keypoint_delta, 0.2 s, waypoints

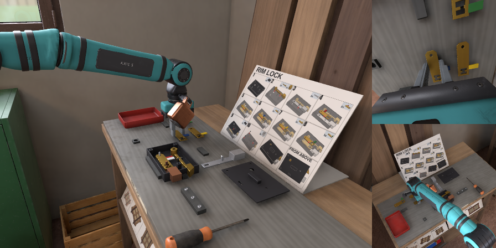R -30 434 899, 0 100 0, 90 0 43, 26. Camera 478, 0 41 91, 100 0 0

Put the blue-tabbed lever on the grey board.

R500505501505499502494499497
